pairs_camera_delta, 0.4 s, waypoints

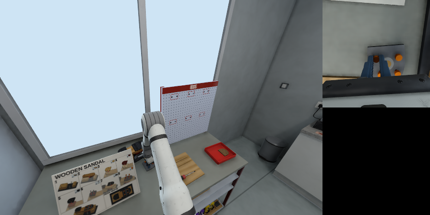R -106 475 889, 0 90 44, -57 -36 74, 13. Base. Camera 843, 0 -90 -43

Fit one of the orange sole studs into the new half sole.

position x=-13 y=-48 z=-7 rotation rx=+0.1 ry=+0.0 rz=+0.0 grip=-13
